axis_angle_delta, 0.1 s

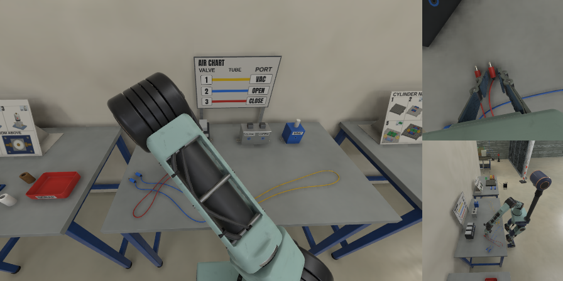R 503 262 26, 21 -14 -97, -56 -83 0, 27. Base. Head -2 43. Camera 3 132 686, 73 -3 -68, -3 -100 0

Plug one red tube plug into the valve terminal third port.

position: 0.0 0.0 -0.1; gripper: 0.0
base: 0.0 0.0 0.0
head: 0.1 0.1
